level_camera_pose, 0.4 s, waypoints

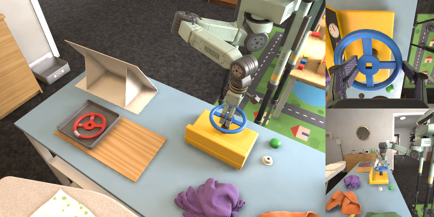R 263 766 658, 0 100 0, 56 0 83, 100. Base. Camera 890, -2 74 67, 100 2 0
R566691415500600500556500583100 B500500500

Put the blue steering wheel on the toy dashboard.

R566694415500600500556500583091
